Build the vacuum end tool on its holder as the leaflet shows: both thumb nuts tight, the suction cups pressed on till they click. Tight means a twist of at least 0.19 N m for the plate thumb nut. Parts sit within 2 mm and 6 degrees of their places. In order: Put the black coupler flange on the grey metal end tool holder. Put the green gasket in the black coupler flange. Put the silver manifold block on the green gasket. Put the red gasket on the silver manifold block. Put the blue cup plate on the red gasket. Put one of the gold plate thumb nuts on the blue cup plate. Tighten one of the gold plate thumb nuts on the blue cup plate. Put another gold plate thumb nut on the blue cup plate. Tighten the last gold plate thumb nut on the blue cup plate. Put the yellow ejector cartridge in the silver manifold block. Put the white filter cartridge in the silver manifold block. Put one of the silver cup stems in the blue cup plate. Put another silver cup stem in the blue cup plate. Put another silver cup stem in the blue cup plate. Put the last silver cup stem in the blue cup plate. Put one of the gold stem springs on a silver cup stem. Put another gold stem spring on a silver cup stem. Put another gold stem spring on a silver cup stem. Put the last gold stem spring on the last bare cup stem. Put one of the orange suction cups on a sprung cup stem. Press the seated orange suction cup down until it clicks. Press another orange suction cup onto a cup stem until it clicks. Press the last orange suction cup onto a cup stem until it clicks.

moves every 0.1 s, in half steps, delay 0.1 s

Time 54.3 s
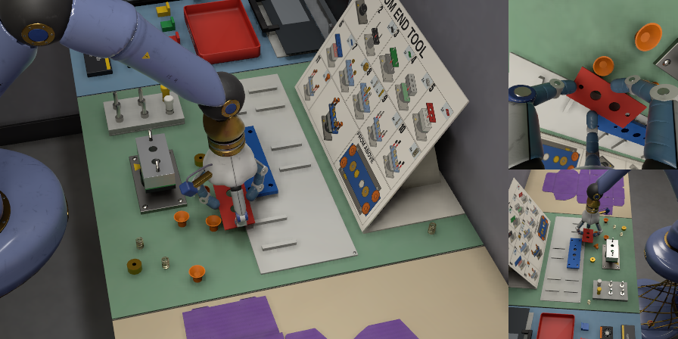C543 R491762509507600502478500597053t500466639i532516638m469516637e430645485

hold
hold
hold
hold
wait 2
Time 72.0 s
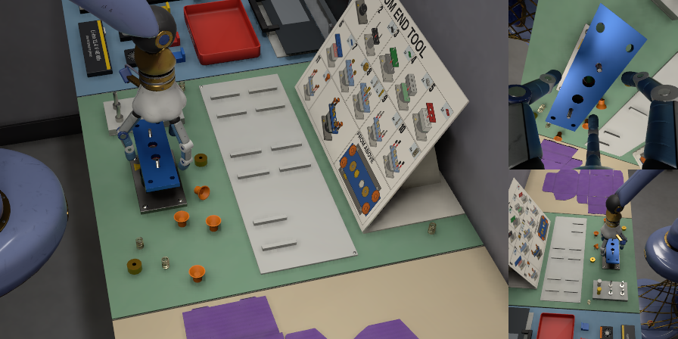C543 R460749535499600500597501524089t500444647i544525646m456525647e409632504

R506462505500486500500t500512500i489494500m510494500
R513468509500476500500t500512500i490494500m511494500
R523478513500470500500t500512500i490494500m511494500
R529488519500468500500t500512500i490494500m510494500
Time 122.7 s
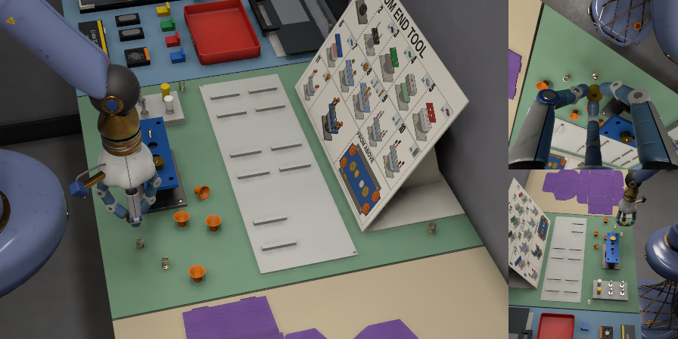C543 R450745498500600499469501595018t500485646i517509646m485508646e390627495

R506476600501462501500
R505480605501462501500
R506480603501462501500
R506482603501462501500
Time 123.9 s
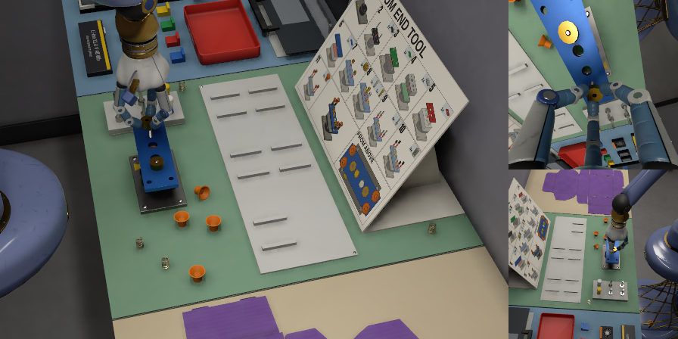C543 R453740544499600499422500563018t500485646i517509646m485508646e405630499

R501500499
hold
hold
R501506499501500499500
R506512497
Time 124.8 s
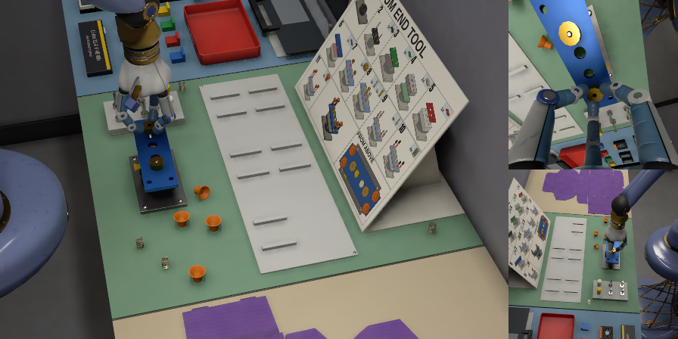C543 R453743544500600500422500563018t500485646i517509646m485508646e407631499

hold
R501508499
R501514499501508499500
R500510497501546499500
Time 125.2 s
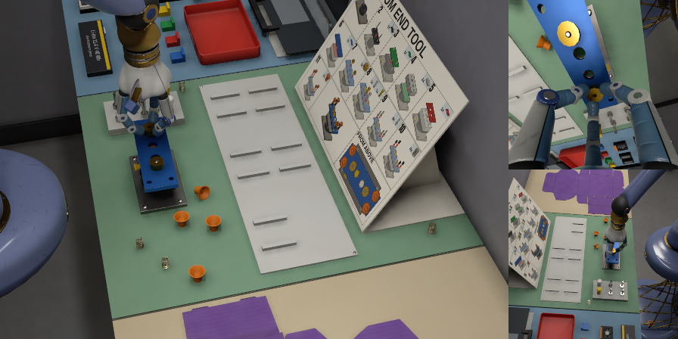C543 R454744544500600500423500563018t500485646i516509646m485508646e407631499

R499504499500584500500
R499502499501600501500
R500500500501604501500
R500500500500604500500
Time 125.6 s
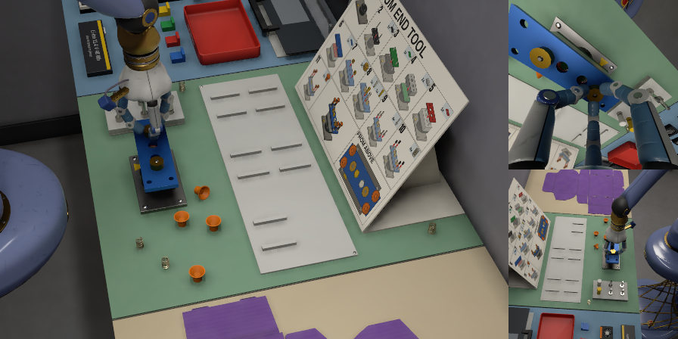C543 R454745543500600501475499597018t500485646i517509646m486509646e406631501

R500502500500604500500
R500500500501606501500t500511494i483493491m512493493
R501500499501606501500
R503502500500602500500
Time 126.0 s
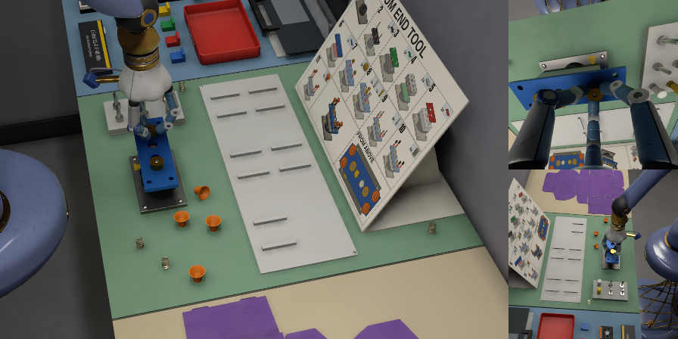C543 R453745543500600501553499585018t500485646i517509646m486509646e405630504

R503500500500604500500
R503500500501604499500
R503500500501602499500
R503500500500604500500
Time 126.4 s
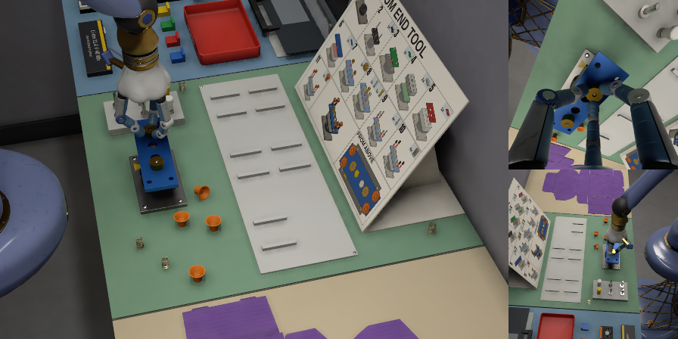C543 R453745543501600501599499512018t500484646i517508646m486508645e403630506

R506500500500606500500t501512494m511494495
R506500500500604500500
R504500498501604499500
R504500498501602499500
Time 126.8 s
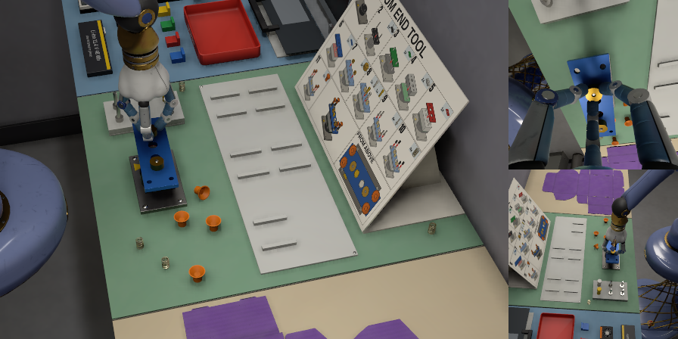C543 R453745543501600500583499445018t500483646i516508646m485507646e402630508

R504500498500604500500
R506500497500604500500t501513494i484495493m513496494
R506500497501604499500
R506500497501604499500
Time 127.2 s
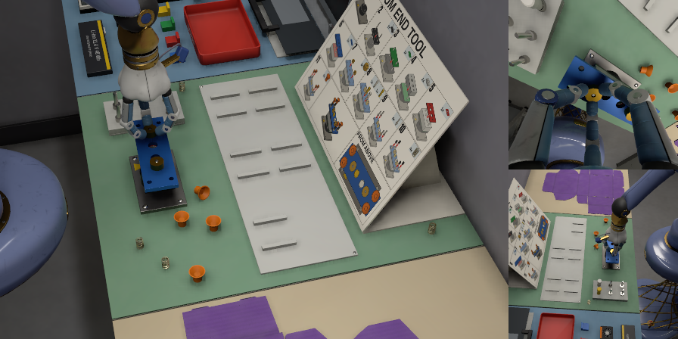C543 R453745543501600500518500402018t500483646i515509646m484507646e401630509

R504500496500596500500i486493492
R504500496500560500500
hold
Ri487492493m516496493
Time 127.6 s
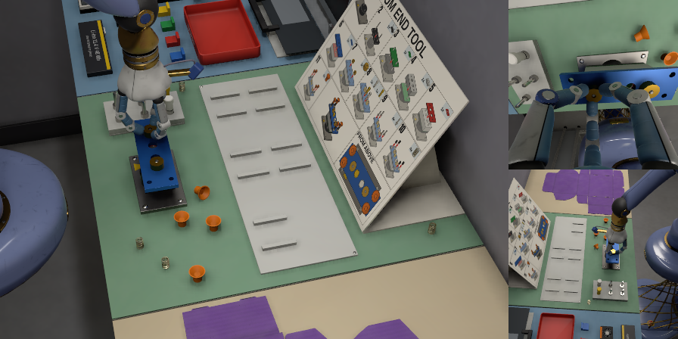C543 R453745544501600500462500407018t500484646i515509646m484507646e400630510

hold
Rt500510495i490494495m512497495
R503502497499490501500t500503499i496498499m504499499
R501504496499474501500t500499500i500501500m499500500
R501504496499442499500i501500500m499501500e508500491
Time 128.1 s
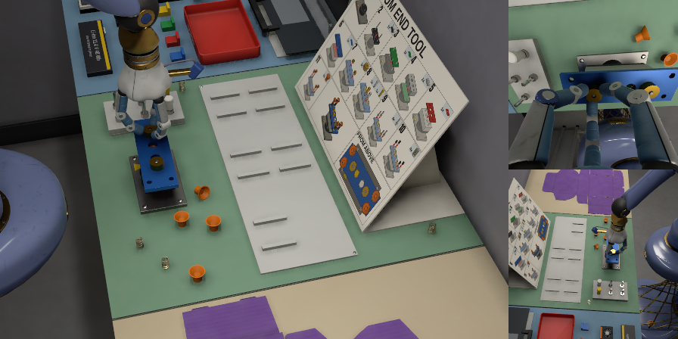C543 R453745544500600500467500405019t500483646i515510646m483507646e401630511

R501502496499412499500t500498500i502501500m499502500
R501500496499398501500i503501500
R499500499499396501500t500498499m498502499
R499500499500396500500
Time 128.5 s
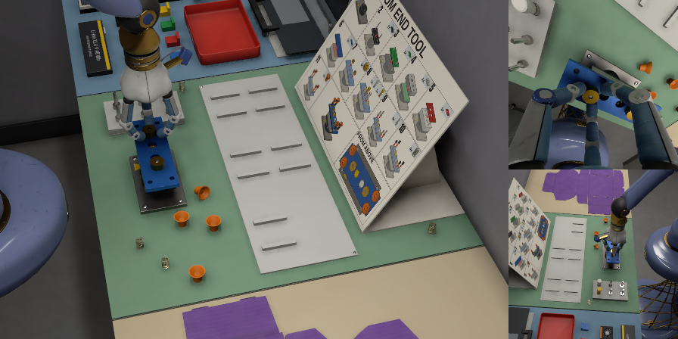C543 R454746543501600499541499409026t500479647i517511646m481509646e402630509

R499500499500398500500
R501500499500398500500
R503500500500398500500
R501500499500398500500
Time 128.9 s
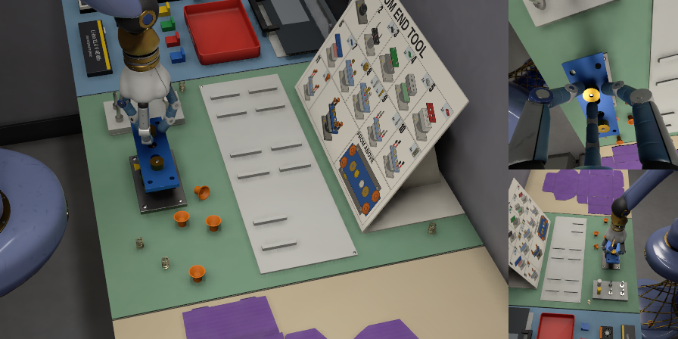C543 R454746543501600500590499456028t500477646i518511646m479510646e403630507

R500500500499398501500
R500500500499400501500t500502499
R500500500500400500500t500501500
R500500500500400500500
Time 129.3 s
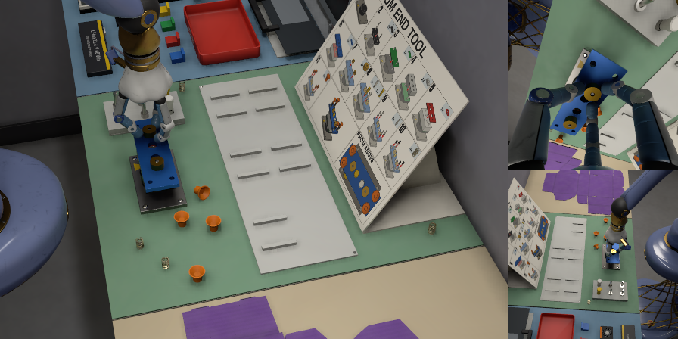C543 R454746543501600501591499542028t500479645i518511646m479510646e404630505

R500500500499398501500
R500500500499398501500
R500500500500398500500
R499500499500400500500i500499499
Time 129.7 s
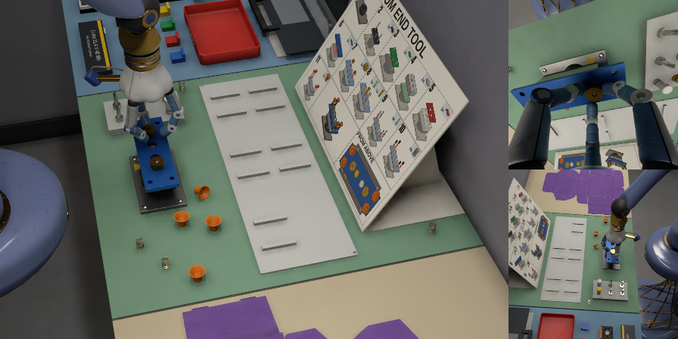C543 R454746543500600500543500590028t500479646i519512646m479510646e405631504

R500500500500400500500e511504483
R500498500500398500500
R501498499500400500500
R500500500500400500500
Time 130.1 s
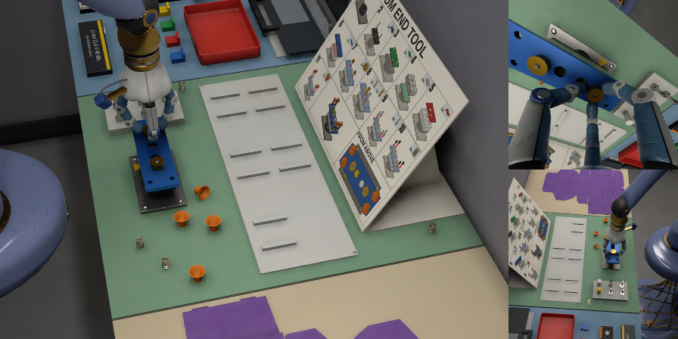C543 R453746543500600500458500591028t500479646i519512646m479510646e408631500

R500502500500398500500
R500500500500398500500
R500498500500398500500
R500500500500398500500t500499501i501500501m500501501
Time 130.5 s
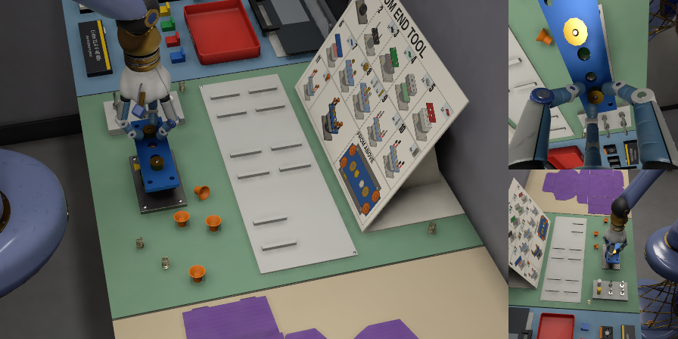C543 R453746543500600500410500543028t500479646i519512645m479510646e409632498

R499500499500406500500t500498501
R500500500500442500500m500502501
R500500500i501500500m500501500
R500498500500498500500t500499500i501500500
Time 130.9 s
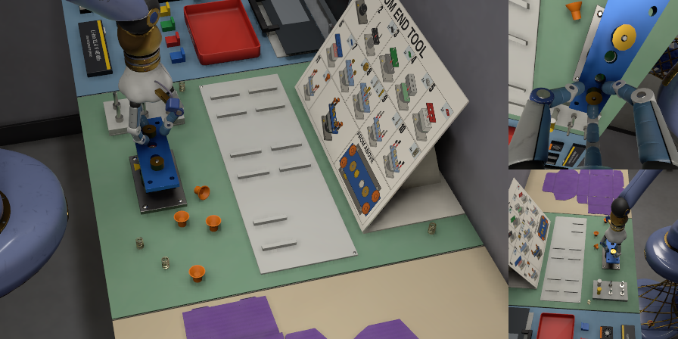C543 R453746543500600500401500490030t500477647i520512646m479511647e412633494

Rt500503500i498499500m503499500
R500500500t500505500i496498500m504498500
Rm504498500
Rt500505500i496498500m501500500
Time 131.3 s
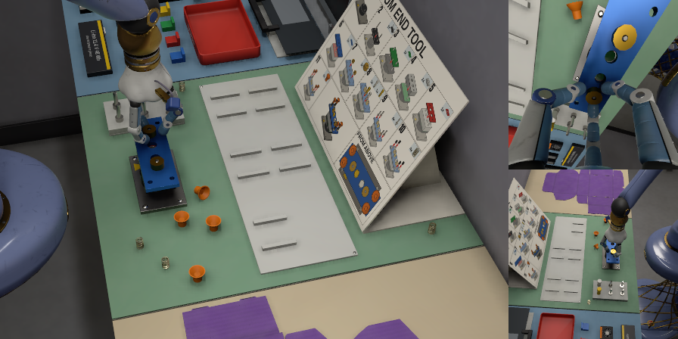C543 R453746543500600500401500489026t500480647i518511646m481511647e412633494

Rt500501500i500499500m501499500
Rt500503498i496498498m506497497
Rt500506496i491495495m512493494
Rt500505497i492496496m510494495
R500500500500508500500i494497497m508495496
R500498500500546500500i493496497m510494496
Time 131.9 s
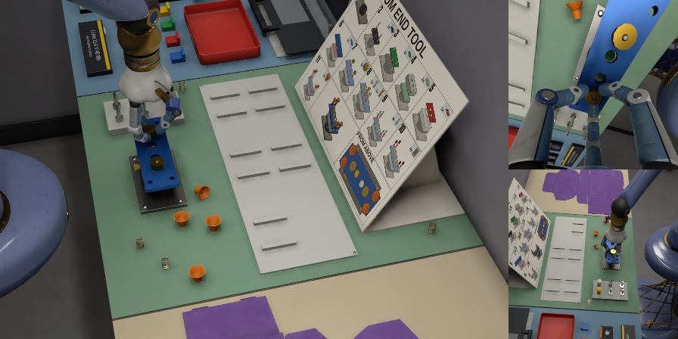C543 R453746543499600500400499490019t500484645i515508645m483510646e412633494

R500498500500588500500t500506498i491496496m511493495
R500500500500606500500i490496495m512493494
R500500500500608500500t500508496i488496494m513492493
R500500500500608500500t500509496i486495493m514491492
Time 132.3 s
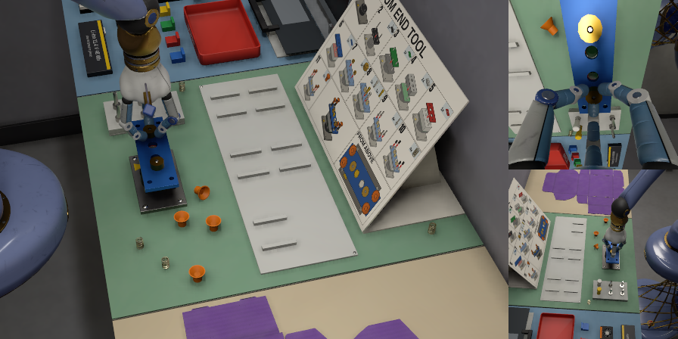C543 R453746543499600500410500544019t500485645i515507645m484510646e410632497

R501498499500608500500i485494493m514490492
R503498500500608500500t500509496
R501498501500608500500
R503498500500608500500i485495492
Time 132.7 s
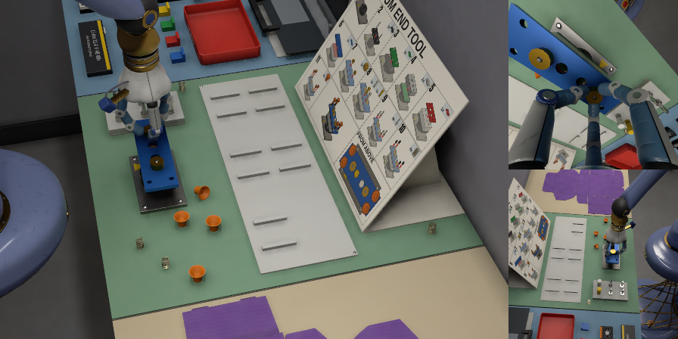C543 R453746543500600500472499596018t500485645i516507645m484510646e407631501

R503498500500608500500
R504498501500608500500
R504498501500608500500
R504498498500608500500
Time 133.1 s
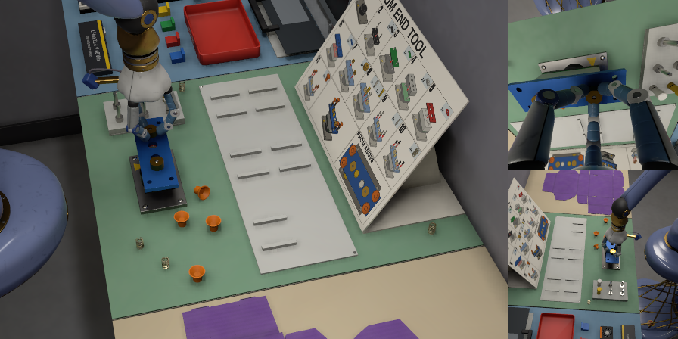C543 R453746544500600501553500585018t500485645i516507645m484510646e405631504

R504498498500608500500t500510495i484497492
R504498498500610500500
R503500497500610497500
R504500496500608497500
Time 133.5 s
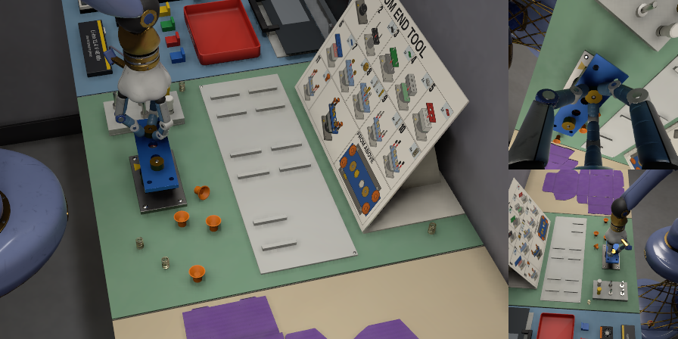C543 R453746544500600501599500517018t500484645i516507645m484509646e404630506

R504498496500606500500
R504498496500608500500
R503500497500608500500
R501500496500608500500i485498494m513491493
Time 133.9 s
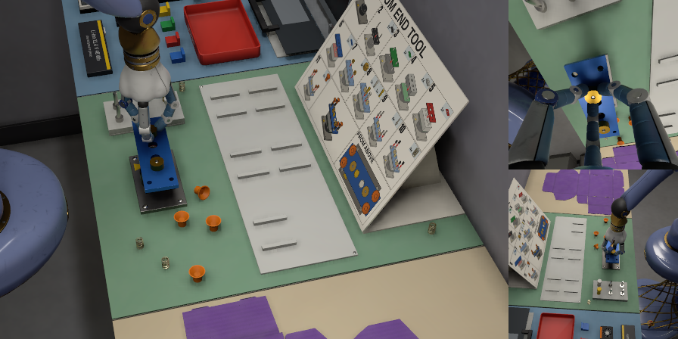C543 R453746544501600500578499438018t500484646i515506645m484508646e402630508

R501498496500608500500
R501498496500608500500
R501500496499608499500
R498500496499608499500i487497494m516492492
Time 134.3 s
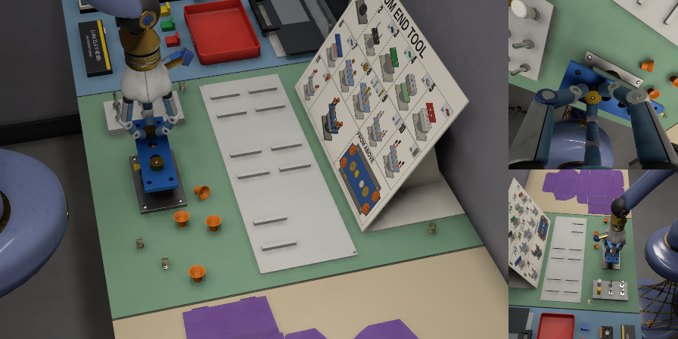C543 R454746543501600500496500400018t500484646i513508645m482507646e401630510

R498500496500602500500
R500498497500562500500
R500498497499520501500i488496494m516493492
hold
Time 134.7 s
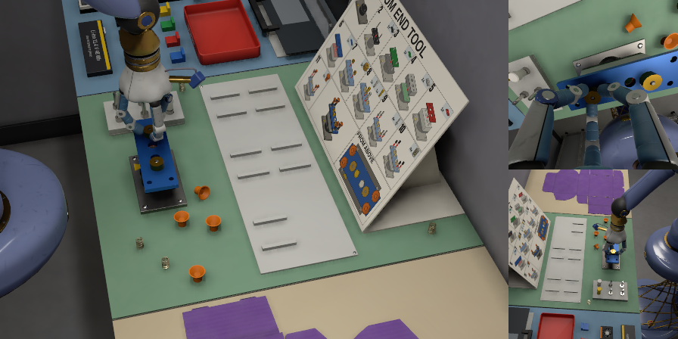C543 R453746543501600500442500418018t500484645i513508645m482508646e400630511

Rt500510496i490496495m515494493
R499500499500496500500t500508496i492497495m512495494
R499500499500488500500t500503499i497499499m504498499
R500500497500474500500t500499500i500501500m499500500e505498491
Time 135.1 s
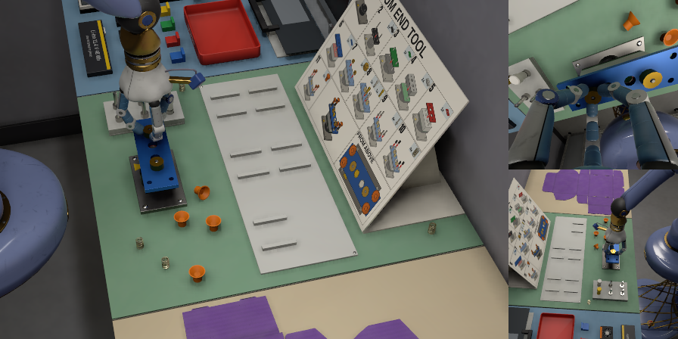C543 R453746543500600500442500418018t500484646i514508645m482508646e401630511

R500500497499442499500t500498500i501501500
R500500497500410500500t500498500i502501500m499501500
R499500499500394500500t500498499i503501500m499502499
R499500499500392500500t500498499i503501500m498503499
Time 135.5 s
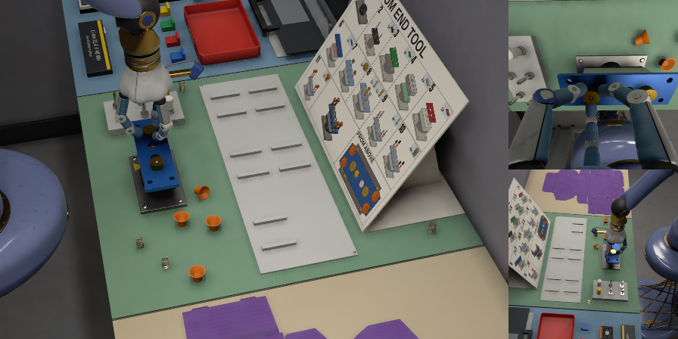C543 R454746543501600499480500402023t500481646i514509645m479508647e402630510

R497500500500394500500
R500500500500394500500i502501500m500501500
R501498501500394500500
R501498501500392500500
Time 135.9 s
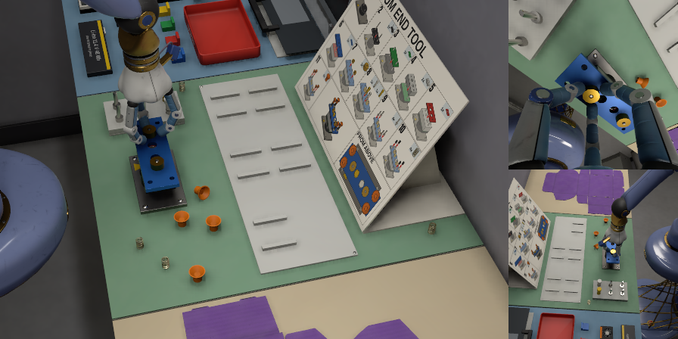C543 R453746543501600500558499419028t500478646i517510645m478511646e402630508

R500500500500394500500
R500500500499394501500t500501500
R500500500499394501500
R500500500500394500500t500502500
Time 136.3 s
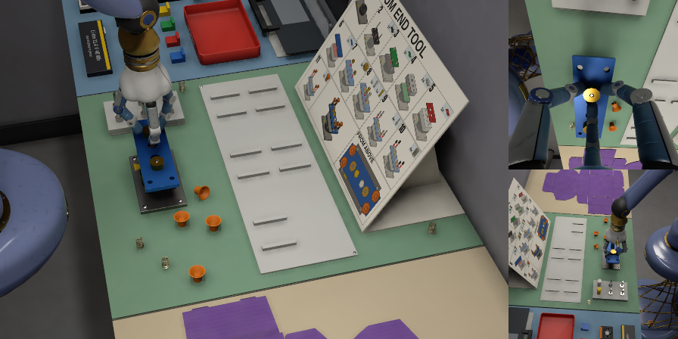C543 R454746543501600500599499488028t500478646i518510645m479510646e404630507

R500500497500392500500
R500500497500394500500
R500500500500396500500
R500500500500394500500i499499500
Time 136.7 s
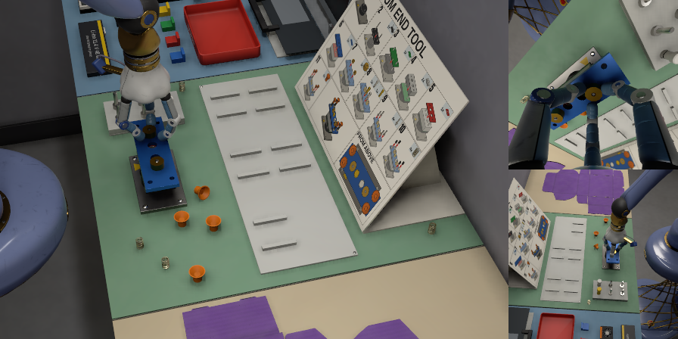C543 R454746543501600501569499572028t500479646i518511645m479510646e405630504

R500500500499394501500t500499500e512504484
R500500500499392501500
R501500499500394500500
R500500500500396500500i498498499
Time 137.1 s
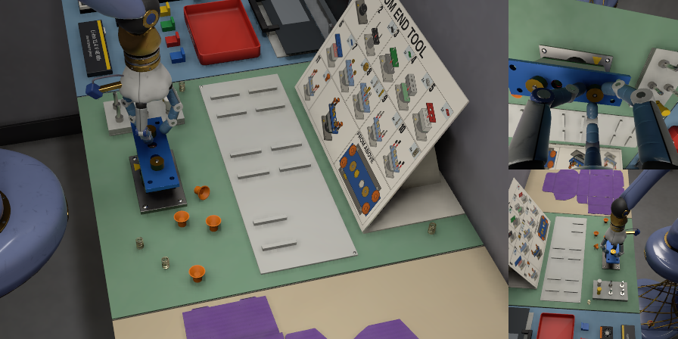C543 R454746543500600500494500600029t500479646i519512646m479510646e407631501

R500498500500394500500
R500498500500394500500i498497499
R500500500500394500500
R500500500500392500500i498498499
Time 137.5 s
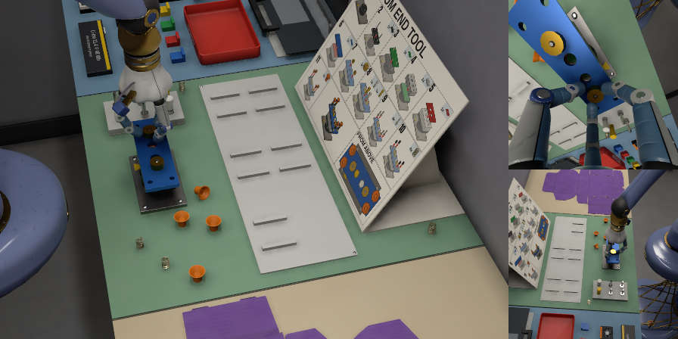C543 R453746543499600500423500564028t500479646i518511646m479510646e409632498

R501500499500392500500
R501500499500402500500e519506474
R500500500500442500500i500501500
R500500500500480500500
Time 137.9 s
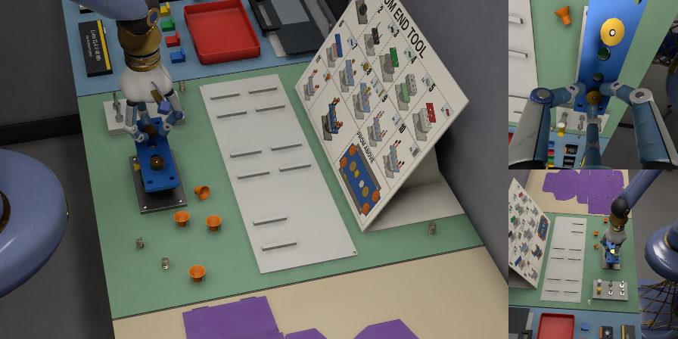C543 R453746543500600499400500499027t500479646i517509645m479510646e412633495

hold
Rt500501501i501500502m502500501
Rt500503501i499499502m504499501
Ri498499501m505499500
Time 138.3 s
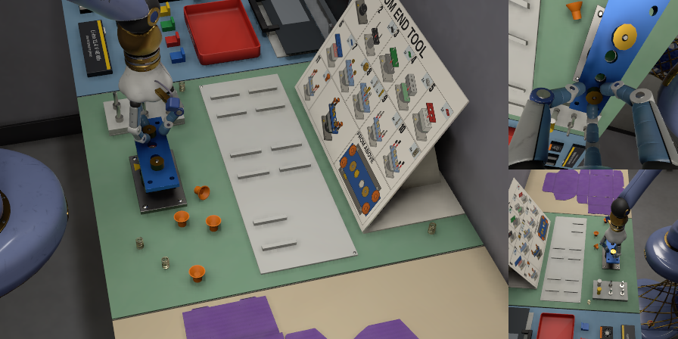C543 R453746543500600499400500490027t500479646i517510645m479510646e413633494

Rt500505500i496498500m506498499
Rt500502499i496498498m505498498
Rt500506497i491495495m511495495
Rt500508495i486492492m515492492
